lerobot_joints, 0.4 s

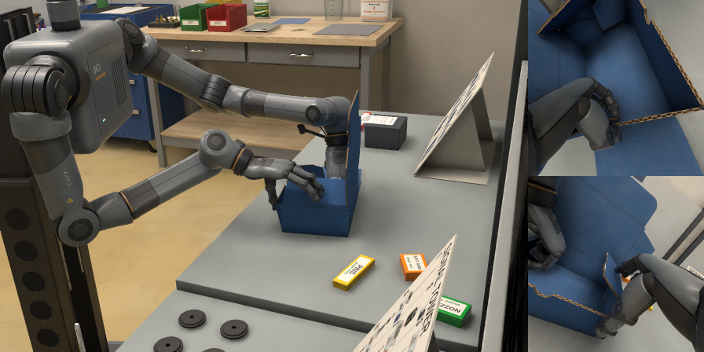R joints -3 -2 -39 105 -52 -60 62, 538 -34 882, 46 1 -89, 86 -24 45, 96, tips 17 -14 121, 29 105 124, 6 108 124, -18 108 121. L joints 44 28 -39 71 59 -79 -48, 625 150 803, -1 34 -94, -16 93 33, 0, tips 14 -30 109, 24 -44 103, 6 -45 63, -14 -43 56. Torso joints 655. Base. Camera 616 -1232 1477, -12 91 -41, 99 10 -5
{"right_j1.pos": -3.5, "right_j2.pos": -1.9, "right_j3.pos": -39.5, "right_j4.pos": 104.8, "right_j5.pos": -52.1, "right_j6.pos": -60.1, "right_j7.pos": 61.6, "right_grip.pos": 100, "right_thumb_x.pos": 16.9, "right_thumb_y.pos": -14.4, "right_thumb_z.pos": 121.0, "right_index_x.pos": 28.9, "right_index_y.pos": 104.6, "right_index_z.pos": 123.9, "right_middle_x.pos": 5.6, "right_middle_y.pos": 108.4, "right_middle_z.pos": 123.8, "right_ring_x.pos": -18.1, "right_ring_y.pos": 107.7, "right_ring_z.pos": 120.7, "left_j1.pos": 44.5, "left_j2.pos": 27.8, "left_j3.pos": -38.9, "left_j4.pos": 71.1, "left_j5.pos": 59.4, "left_j6.pos": -79.1, "left_j7.pos": -47.9, "left_grip.pos": 0, "left_thumb_x.pos": 13.7, "left_thumb_y.pos": -30.3, "left_thumb_z.pos": 108.5, "left_index_x.pos": 23.8, "left_index_y.pos": -44.2, "left_index_z.pos": 103.0, "left_middle_x.pos": 5.6, "left_middle_y.pos": -45.0, "left_middle_z.pos": 63.4, "left_ring_x.pos": -13.6, "left_ring_y.pos": -43.2, "left_ring_z.pos": 56.2, "t1.pos": 655.3, "forward.pos": 0.0, "left.pos": 0.0, "turn_left.pos": 0.0}

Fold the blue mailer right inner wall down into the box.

{"right_j1.pos": 0.5, "right_j2.pos": -0.1, "right_j3.pos": -39.5, "right_j4.pos": 102.6, "right_j5.pos": -48.9, "right_j6.pos": -61.8, "right_j7.pos": 62.4, "right_grip.pos": 100, "right_thumb_x.pos": 17.2, "right_thumb_y.pos": -14.7, "right_thumb_z.pos": 120.8, "right_index_x.pos": 29.2, "right_index_y.pos": 107.5, "right_index_z.pos": 122.8, "right_middle_x.pos": 5.6, "right_middle_y.pos": 108.6, "right_middle_z.pos": 123.8, "right_ring_x.pos": -18.5, "right_ring_y.pos": 107.9, "right_ring_z.pos": 120.7, "left_j1.pos": 45.3, "left_j2.pos": 26.5, "left_j3.pos": -40.0, "left_j4.pos": 67.2, "left_j5.pos": 59.6, "left_j6.pos": -78.2, "left_j7.pos": -49.7, "left_grip.pos": 0, "left_thumb_x.pos": 20.9, "left_thumb_y.pos": -58.8, "left_thumb_z.pos": 91.3, "left_index_x.pos": 22.9, "left_index_y.pos": -29.4, "left_index_z.pos": 92.6, "left_middle_x.pos": 5.6, "left_middle_y.pos": -45.0, "left_middle_z.pos": 63.5, "left_ring_x.pos": -13.5, "left_ring_y.pos": -43.2, "left_ring_z.pos": 56.3, "t1.pos": 654.1, "forward.pos": 0.0, "left.pos": 0.0, "turn_left.pos": 0.0}
